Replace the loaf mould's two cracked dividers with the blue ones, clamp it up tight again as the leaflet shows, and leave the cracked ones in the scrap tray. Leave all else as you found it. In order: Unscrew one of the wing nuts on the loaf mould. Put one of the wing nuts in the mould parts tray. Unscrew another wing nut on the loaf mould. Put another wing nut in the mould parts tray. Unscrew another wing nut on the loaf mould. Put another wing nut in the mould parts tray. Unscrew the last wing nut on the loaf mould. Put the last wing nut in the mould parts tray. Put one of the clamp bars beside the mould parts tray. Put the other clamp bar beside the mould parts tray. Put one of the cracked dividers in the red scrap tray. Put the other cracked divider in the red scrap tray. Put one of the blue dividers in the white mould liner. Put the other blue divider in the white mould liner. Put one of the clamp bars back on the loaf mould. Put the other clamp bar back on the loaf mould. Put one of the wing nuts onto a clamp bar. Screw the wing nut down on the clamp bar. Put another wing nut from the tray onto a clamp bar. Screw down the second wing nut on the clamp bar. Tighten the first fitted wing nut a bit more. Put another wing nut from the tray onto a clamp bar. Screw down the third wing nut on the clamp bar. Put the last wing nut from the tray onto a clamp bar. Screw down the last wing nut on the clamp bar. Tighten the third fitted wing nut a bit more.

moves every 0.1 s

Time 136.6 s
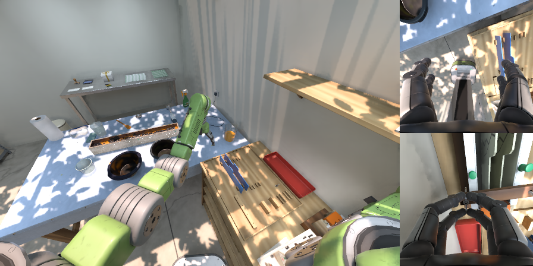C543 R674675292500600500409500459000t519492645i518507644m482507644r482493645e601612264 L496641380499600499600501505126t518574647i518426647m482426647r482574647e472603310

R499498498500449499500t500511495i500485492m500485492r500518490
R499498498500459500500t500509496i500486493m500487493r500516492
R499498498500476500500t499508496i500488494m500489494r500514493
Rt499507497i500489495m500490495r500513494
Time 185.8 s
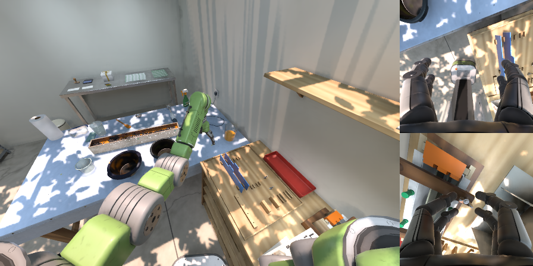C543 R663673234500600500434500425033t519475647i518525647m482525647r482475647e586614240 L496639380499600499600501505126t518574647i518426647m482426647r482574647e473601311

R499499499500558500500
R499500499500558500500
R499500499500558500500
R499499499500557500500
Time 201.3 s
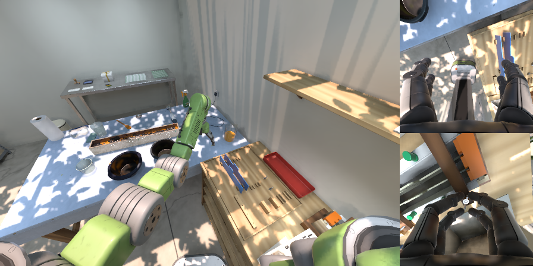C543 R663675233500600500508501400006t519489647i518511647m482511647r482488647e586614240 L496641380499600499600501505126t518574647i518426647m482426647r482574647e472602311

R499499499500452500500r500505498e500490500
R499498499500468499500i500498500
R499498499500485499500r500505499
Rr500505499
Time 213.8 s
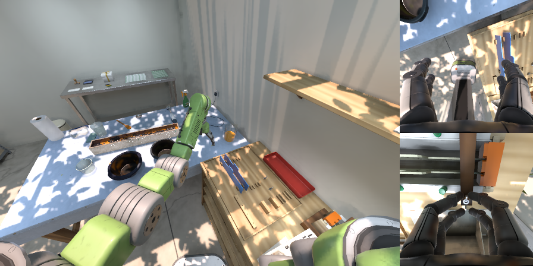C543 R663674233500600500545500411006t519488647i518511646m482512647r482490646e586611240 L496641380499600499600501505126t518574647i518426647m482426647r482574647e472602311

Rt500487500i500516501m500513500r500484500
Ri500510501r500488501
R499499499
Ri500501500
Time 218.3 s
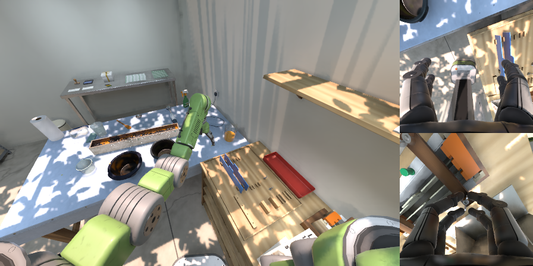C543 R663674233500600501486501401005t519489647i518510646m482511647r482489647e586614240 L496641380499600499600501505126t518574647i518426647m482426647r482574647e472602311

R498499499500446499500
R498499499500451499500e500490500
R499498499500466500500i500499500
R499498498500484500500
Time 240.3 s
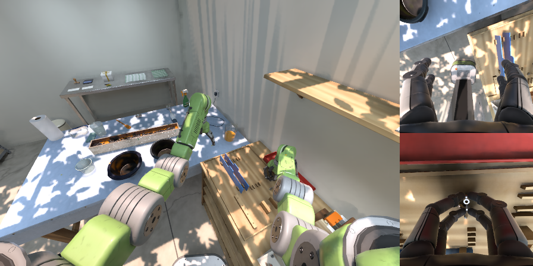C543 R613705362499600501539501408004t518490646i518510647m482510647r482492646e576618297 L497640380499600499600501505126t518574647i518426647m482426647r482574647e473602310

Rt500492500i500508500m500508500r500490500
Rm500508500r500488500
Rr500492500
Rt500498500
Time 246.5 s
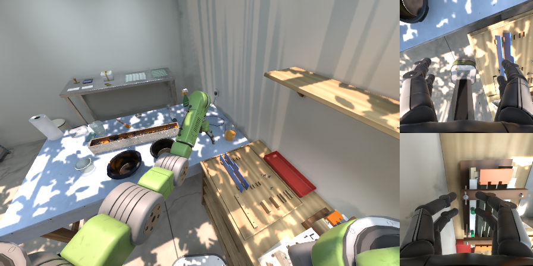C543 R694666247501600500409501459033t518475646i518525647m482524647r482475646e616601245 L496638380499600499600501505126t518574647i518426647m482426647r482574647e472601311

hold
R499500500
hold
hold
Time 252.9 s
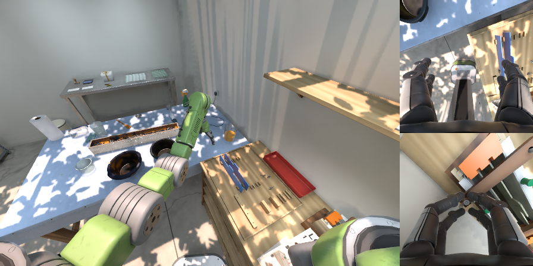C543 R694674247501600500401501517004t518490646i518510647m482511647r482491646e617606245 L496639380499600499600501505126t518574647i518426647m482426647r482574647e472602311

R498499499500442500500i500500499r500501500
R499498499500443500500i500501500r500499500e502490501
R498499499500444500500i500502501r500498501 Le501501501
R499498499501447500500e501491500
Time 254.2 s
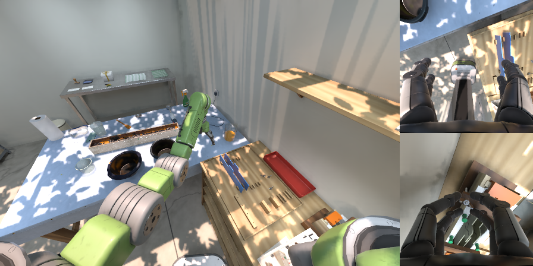C543 R694674247500600500438500421021t519480647i518517647m482517646r482483647e617602245 L496639380499600499600501505126t518574647i518426647m482426647r482574647e472602311

Rm500517499
Rt500497500m500507501
Rt500503500m500500501
R498499499500508500500m500496501
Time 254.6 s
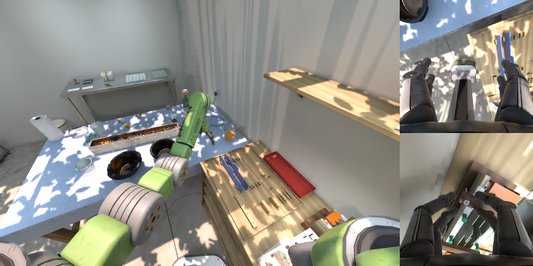C543 R694674247500600500438500422034t519474646i518524647m482527646r482476647e617602245 L496639380499600499600501505126t518574647i518426647m482426647r482574647e472602311

R498499499500523500500
R498499499500539499500
R498499499500550499500
R498499499500556500500
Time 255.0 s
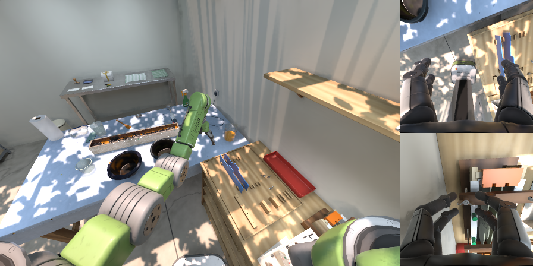C543 R694674247501600500405501470033t519475646i518524647m482524646r482476647e616605245 L496639380499600499600501505126t518574647i518426647m482426647r482574647e472602311

R499498498500557500500
R499499498500557500500
R498499499500557500500
R499498499500558500500
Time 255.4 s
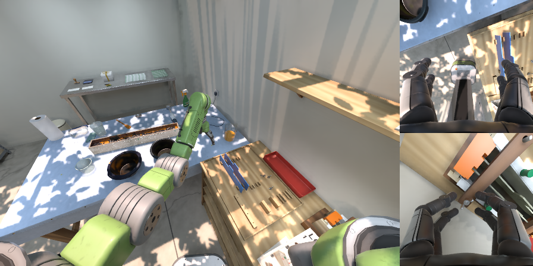C543 R694674247500600499413501550033t519475646i518524647m482524646r482476647e617606245 L496639380499600499600501505126t518574647i518426647m482426647r482574647e472602311

R498499499500558500500
R498499499500554500500
R498499499500547500500
R499498499500533500500
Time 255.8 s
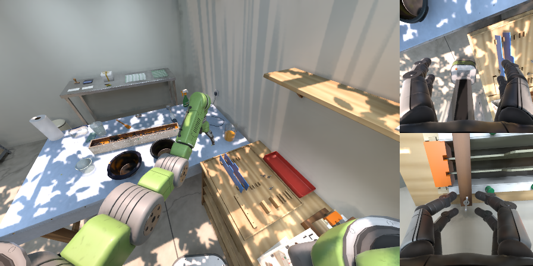C543 R694674246500600499469501595033t519475646i518524647m482524646r482476647e617608245 L496639380499600499600501505126t518574647i518426647m482426647r482574647e472602311

R498499499500516500500
R498499499
hold
hold
Rt500504500i500494500m500495500r500505500
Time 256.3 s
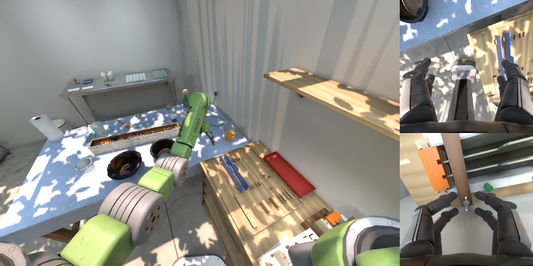C543 R694674246500600499476501597033t519475646i518524647m482524646r482476647e617608245 L496639380499600499600501505126t518574647i518426647m482426647r482574647e472602311

hold
Rt500504500r500505500
Rt500504500i500494500m500495500r500505500
Rt500504500i500494500m500495500r500505500
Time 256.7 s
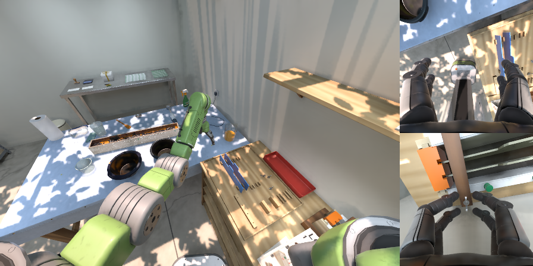C543 R694674246500600499476501597022t519480646i518518647m482519646r482481647e617608245 L496639380499600499600501505126t518574647i518426647m482426647r482574647e472602311

Rt500504500i500494500m500495500r500505500
Rt500504500i500494500m500495500r500505500
Rt500504500m500495500r500505500
Rt500504500m500495500r500505500
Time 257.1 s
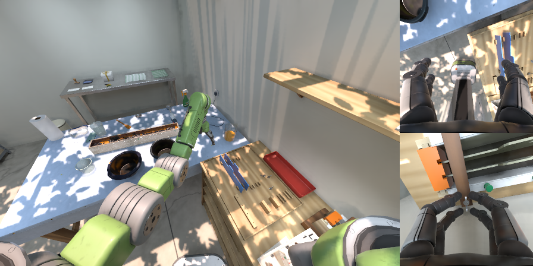C543 R694674246500600499476501597010t519485646i518511647m482513647r482487647e617608245 L496639380499600499600501505126t518574647i518426647m482426647r482574647e472602311

Rt500504500
Rt500501500i500497499m500498499r500503499
Rt500504499i500492497m500493497r500508497
R498499499501491499500t499500500i500498499m500499500r500502499
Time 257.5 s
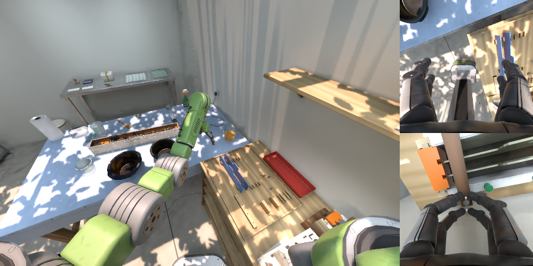C543 R694674246500600499476501597004t519489646i518508646m482509646r482491646e617608245 L496639380499600499600501505126t518574647i518426647m482426647r482574647e472602311

R498499499501476499500t500504499i500495498m500495498r500505498
R498498499500461500500t500506498i500491496m500491497r500510496
R499498499500450500500t500507497i500488495m500488495r500513495
R499498499500445500500
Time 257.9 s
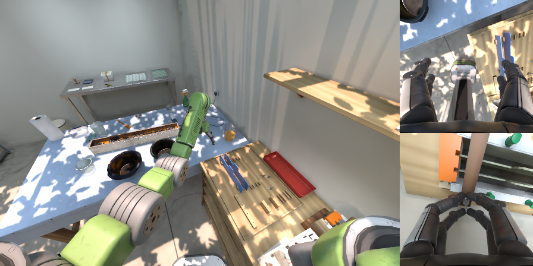C543 R694674247500600500432500573000t518492645i518507646m482507645r482492646e617608245 L496639380499600499600501505126t518574647i518426647m482426647r482574647e472602311

R499498498500443500500t500504498i500491496m500492497r500510496
R499498498500442500500t500503498i500493496m500493497r500508496
R498498499500442499500t500502499i500494497m500495497r500506497
R498498499500442499500t500501500i500495498m500496498r500505498
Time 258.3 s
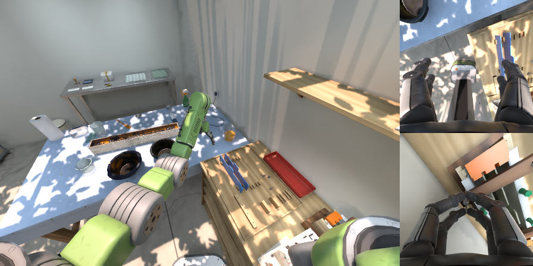C543 R694674247501600500400501500000t518491645i518507646m482507646r482492646e617606245 L496639380499600499600501505126t518574647i518426647m482426647r482574647e472602311

R499498499500442500500t500503499i500493497m500493497r500508497e502490501
R499498499500446500500t500505498i500490496m500490496r500511495
R498498499500453500500m500491496
R498498499500467500500t500503498i500492496m500492496r500509496
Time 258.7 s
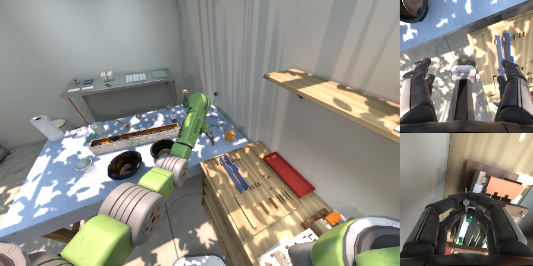C543 R694675247500600500428500430000t518492645i518507646m482507645r482492646e617604245 L496640380499600499600501505126t518574647i518426647m482426647r482574647e472602311

R499498499500484500500t500502499i500493497m500494498r500508497
Ri500494498m500495498r500506497
Rt500503499i500492497m500492497r500508496
Rt500504498i500492496m500491496r500509496
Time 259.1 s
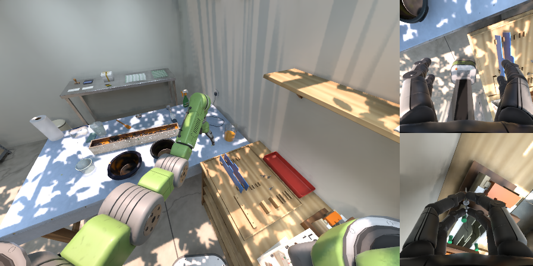C543 R694675247500600500439500421000t519491645i518506646m482508646r482492646e617604245 L496640380499600499600501505126t518574647i518426647m482426647r482574647e472602311

Rt500502499i500496498m500496498r500505498
Rt500500499i500501500m500501500r500500501
Rt500499500r500499500
Rt500498500i500502500m500502500r500498500
R498499499t500497501i500502500m500502500r500498500
Rt500497501i500503500m500503500r500497500
Rt500491501i500510500m500509500r500490500
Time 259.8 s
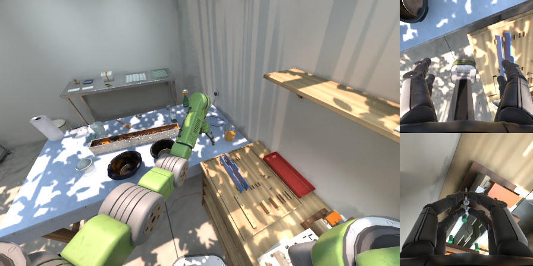C543 R694675247500600500439500421006t518488646i518510646m482511646r482490646e617604245 L496640380499600499600501505126t518574647i518426647m482426647r482574647e472602311

Rt500487500i500514500m500513500r500486500
Rt500490500
hold
Ri500504500
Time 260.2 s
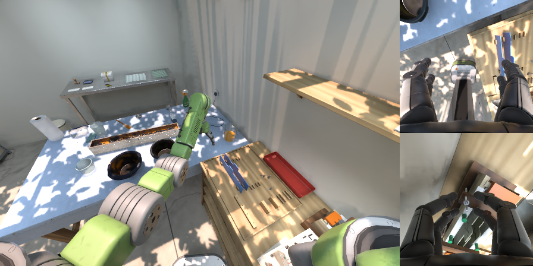C543 R694675247500600500439500421030t518477646i518523646m482523646r482477646e617604245 L496640380499600499600501505126t518574647i518426647m482426647r482574647e472602311

Rt500499500
R498499499500510500500r500499500
R498499499500527500500
R498499499500542500500
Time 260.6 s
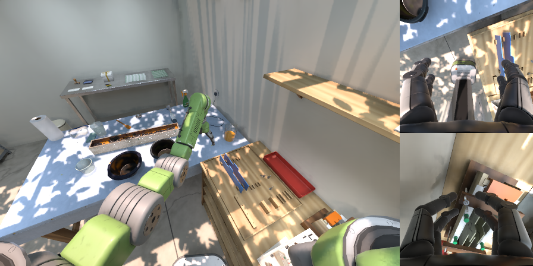C543 R694675247500600500426500433033t518476646i518525646m482524646r482476646e617604245 L496640380499600499600501505126t518574647i518426647m482426647r482574647e472602311

R498499499500551500500
R499498499500556499500
R499498499500558499500
R498499499500557500500
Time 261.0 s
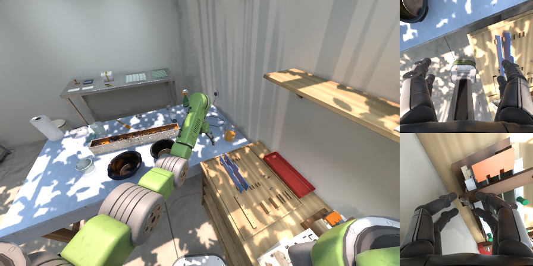C543 R694675247501600500400501504033t518476646i518525646m482524646r482475646e617607245 L496640380499600499600501505126t518574647i518426647m482426647r482574647e472602311

R499499499500557500500
R498499499500558500500
R498499499500558500500
R499499498500557500500
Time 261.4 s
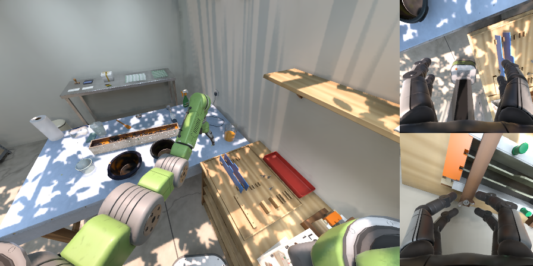C543 R694675247500600499436501577033t518476646i518525646m482524646r482475646e617608245 L496640380499600499600501505126t518574647i518426647m482426647r482574647e472602311

R499499498500557500500
R498499499500558499500
R498498499500558499500
R498499499501555500500
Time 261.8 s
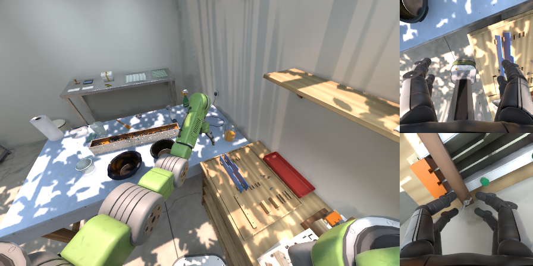C543 R694675246500600499514501599033t518476646i518525646m482524646r482475646e617610245 L496640380499600499600501505126t518574647i518426647m482426647r482574647e472602311

R499498499501549500500
R498499499500536500500
R498499499500518500500
hold
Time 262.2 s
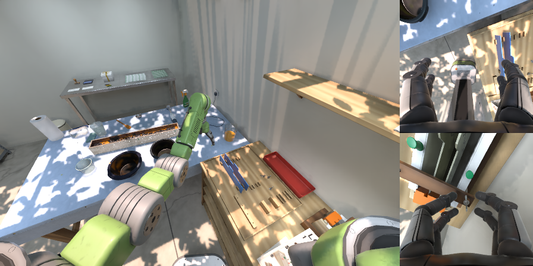C543 R694675246499600499561501579033t518476646i518525646m482524646r482475646e617610245 L496640380499600499600501505126t518574647i518426647m482426647r482574647e472602311

hold
hold
Rt500504500i500496500m500496500r500505500
hold
hold
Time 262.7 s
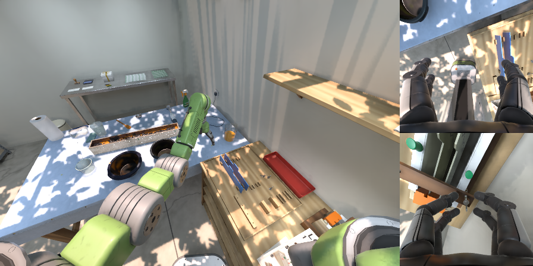C543 R694675246499600499561501579027t518479646i518522646m482521646r482479646e617610245 L496640380499600499600501505126t518574647i518426647m482426647r482574647e472602311

Rt500504500i500496500m500496500r500505500
Ri500496500r500505500
Rt500504500i500496500m500496500
Rt500504500i500496500m500496500r500505500
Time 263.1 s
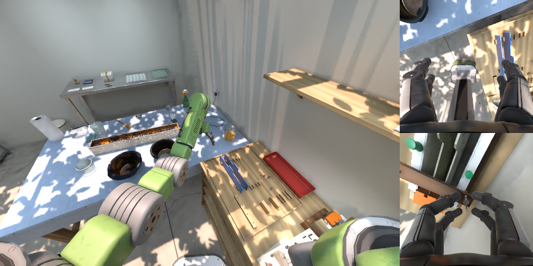C543 R694675246499600499561501579019t518483646i518518646m482517646r482484646e617610245 L496640380499600499600501505126t518574647i518426647m482426647r482574647e472602311

Ri500496500r500505500
Rt500504500i500496500m500496500r500505500
Rt500504500i500496500m500496500r500504500
Ri500496500
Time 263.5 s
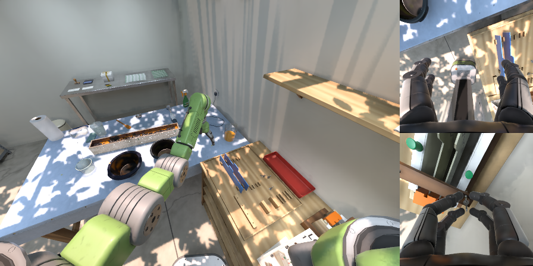C543 R694675246499600499561501579009t518488646i518513646m482513646r482489647e617610245 L496640380499600499600501505126t518574647i518426647m482426647r482574647e472602311

Rt500501500i500499500m500499500r500501500
Rt500502499i500495498m500496498r500506498
Rt500501500i500499500m500499500r500501500
Rt500501500i500498500m500498500r500503499
Rt500504499i500494498m500495498r500506497
Rt500507497i500489495m500489495r500512494
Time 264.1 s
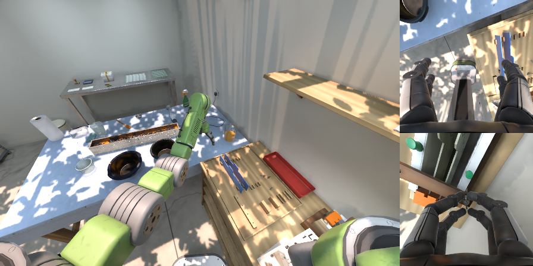C543 R694675246499600499561501579001t518491646i518508645m482509645r482493645e617610245 L496640380499600499600501505126t518574647i518426647m482426647r482574647e472602311

Rt500505498i500492497m500492497r500509496
R498498499500491500500
R498498499500474500500t500504498i500494497r500509496
R498499499500458500500i500493497m500493497
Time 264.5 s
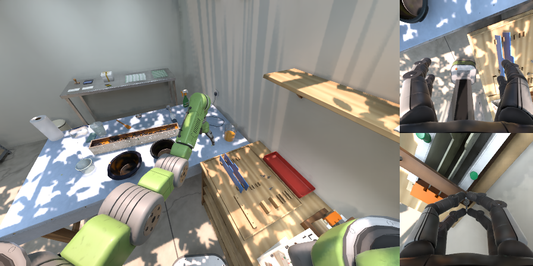C543 R694675246499600499540501592000t519492645i518507645m482508645r482493645e617610245 L496640380499600499600501505126t518574647i518426647m482426647r482574647e472602311

R498499499500448500500i500492496m500492496r500510495
R498498499500444500500t500505498
R498498499500442500500
R498498499500442500500
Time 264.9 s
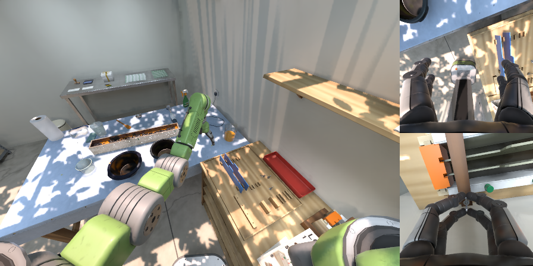C543 R694675246500600499462501592000t519492645i518507645m482508645r482493645e617609245 L496640380499600499600501505126t518574647i518426647m482426647r482574647e472602311

R498498499500442500500
R498498499500442500500
R498498499501442500500
R498498499501442500500
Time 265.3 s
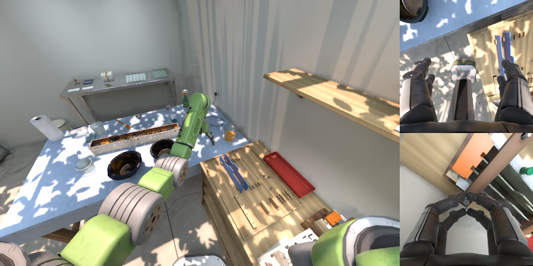C543 R694675247500600500410500543000t519492645i518507645m482508644r482493645e617607245 L496640380499600499600501505126t518574647i518426647m482426647r482574647e472602311

R498498499500442500500
R498498499500442499500
R498498499500442499500e501491501
R498498499500445500500
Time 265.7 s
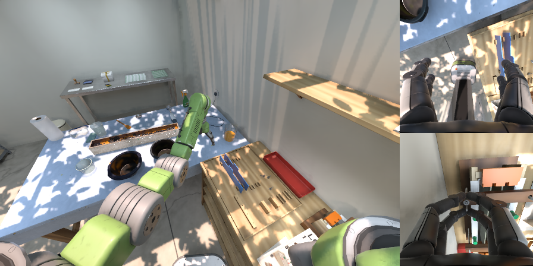C543 R694676247501600500412501453000t519492645i518507645m482508644r482493645e616606245 L496641380499600499600501505126t518574647i518426647m482426647r482574647e472602311

R498498499500451500500
R499498498500464500500
R499498498500482500500
hold
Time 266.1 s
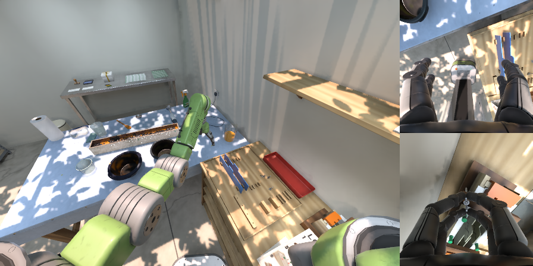C543 R694676247500600500439500421000t519492645i518507645m482508644r482493645e617604245 L496641380499600499600501505126t518574647i518426647m482426647r482574647e472602311

hold
hold
hold
R498495499t500503499i500494498m500494498r500508497 L499496498
Rt500501499i500498499m500498499r500503499
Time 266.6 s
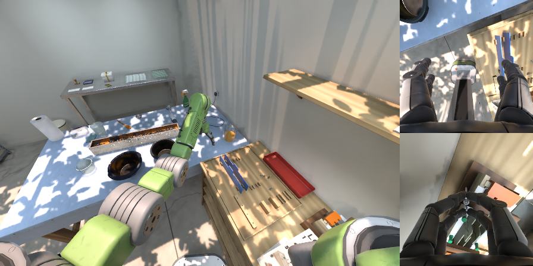C543 R694675247500600500439500421000t519492645i518508645m482508645r482493645e616604245 L496640380499600499600501505126t518574647i518426647m482426647r482574647e472602311

Rt500500499i500501500m500501500r500499500
Rt500499500i500501500m500501500 L497499497
Rt500498500i500502499m500502499r500498499
Rt500497501i500502500m500502500r500498500
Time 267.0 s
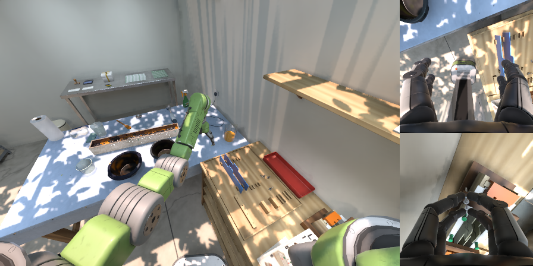C543 R694674247500600500439500421003t519490645i518509645m482510645r482491645e617604245 L496640380499600500600501505126t518574647i518426647m482426647r482574647e472602311

Rt500494500i500506500m500506500r500493500
Rt500488501i500513501m500513501r500487501
R499500499t500488501i500513501m500512501r500487501
Rt500491501i500510501m500509501r500490501
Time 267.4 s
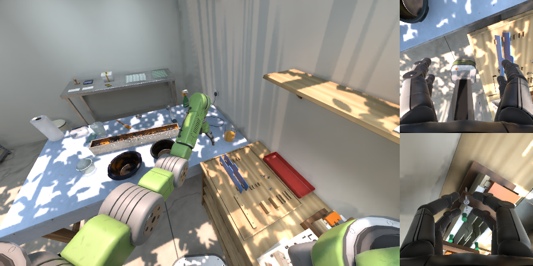C543 R694675247500600500439500421027t519478646i518521646m482521646r482479646e617604245 L496640380499600499600501505126t518574647i518426647m482426647r482574647e472602311

Ri500505501
Rm500502501
R498498499501503500500
R498499499501518500500
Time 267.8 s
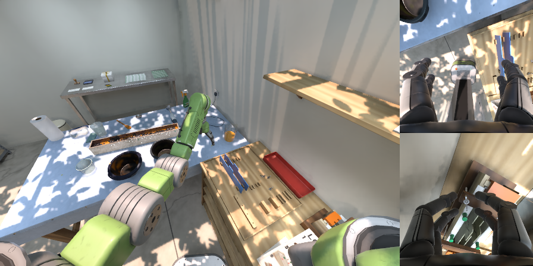C543 R694675247500600501436501424032t519476646i518524646m482524646r482476646e617604245 L496640380499600499600501505126t518574647i518426647m482426647r482574647e472602311

R498499499500535500500
R498499499500547500500
R499499499500554500500
R499499498500557500500
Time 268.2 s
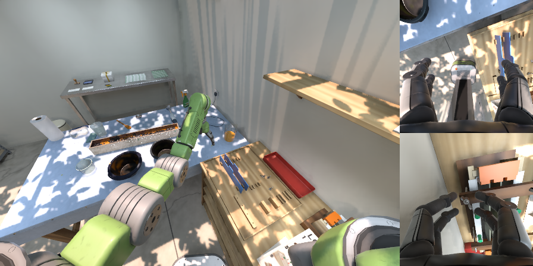C543 R694675247500600500401500483032t519476646i518524646m482524647r482476646e617606245 L496640380499600499600501505126t518574647i518426647m482426647r482574647e472602311

R498498498500558500500
R498498499500557500500
R498499499500557500500
R499499499500558500500
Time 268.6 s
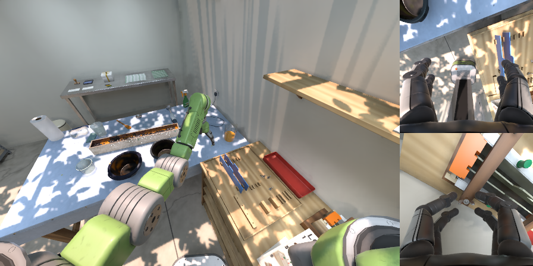C543 R694675247500600500421501561032t519476646i518524646m482524647r482476646e617608245 L496640380499600499600501505126t518574647i518426647m482426647r482574647e472602311

R499499499500558500500
R499499499500557500500
R498499499500558500500
R498499498500558500500
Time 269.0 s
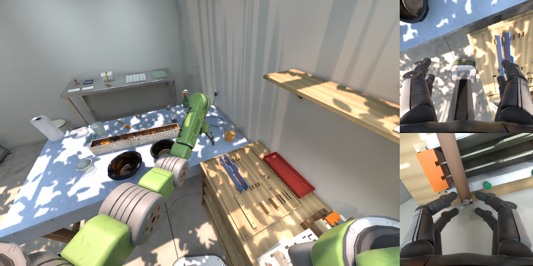C543 R694675246500600499493501600032t519476646i518524646m482524647r482476646e617609245 L496640380499600499600501505126t518574647i518426647m482426647r482574647e472602311

R498498498500557500500
R498499499500552500500
R499498499500544500500
R498499499500527500500
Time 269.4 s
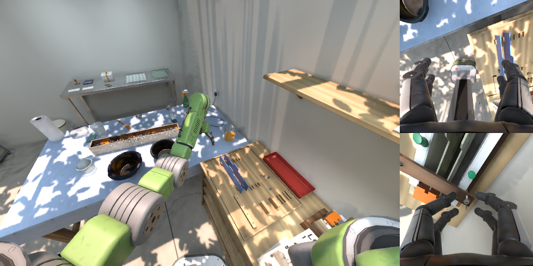C543 R694675246499600499558501581032t519476646i518524646m482524647r482476646e617610245 L496640380499600499600501505126t518574647i518426647m482426647r482574647e472602311

hold
hold
hold
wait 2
R498501499
